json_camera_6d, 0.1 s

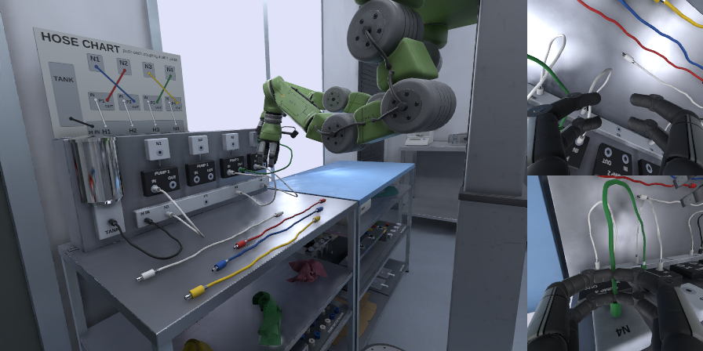R 15 -147 1164, -13 99 -8, -63 -15 -76, 0, tips 18 -9 131, 18 6 131, -18 8 131, -18 -9 131. L 14 -35 929, -11 95 30, -19 28 -94, 36, tips 18 26 131, 18 -26 131, -18 -26 130, -18 26 131. Base. Camera 1163, -5 -98 -18
{"right": {"position": [0.015, -0.147, 1.164], "rotation": [0.764, 0.052, -0.643, -0.631, -0.145, -0.762], "gripper": 0.000, "thumb": [0.018, -0.009, 0.131], "index": [0.018, 0.006, 0.131], "middle": [-0.018, 0.008, 0.131], "ring": [-0.018, -0.009, 0.131]}, "left": {"position": [0.014, -0.035, 0.929], "rotation": [0.975, 0.162, -0.151, -0.192, 0.280, -0.941], "gripper": 0.036, "thumb": [0.018, 0.026, 0.131], "index": [0.018, -0.026, 0.131], "middle": [-0.018, -0.026, 0.130], "ring": [-0.018, 0.026, 0.131]}, "base": [0.000, 0.000, 0.000]}

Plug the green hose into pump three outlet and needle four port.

{"right": {"position": [0.013, -0.148, 1.167], "rotation": [0.766, 0.055, -0.641, -0.629, -0.142, -0.764], "gripper": 0.006, "thumb": [0.018, -0.017, 0.130], "index": [0.018, 0.015, 0.130], "middle": [-0.018, 0.015, 0.129], "ring": [-0.018, -0.015, 0.129]}, "left": {"position": [0.013, -0.035, 0.930], "rotation": [0.975, 0.160, -0.151, -0.192, 0.280, -0.941], "gripper": 0.036, "thumb": [0.018, 0.026, 0.131], "index": [0.018, -0.026, 0.131], "middle": [-0.018, -0.026, 0.130], "ring": [-0.018, 0.026, 0.131]}, "base": [0.000, 0.000, 0.000]}
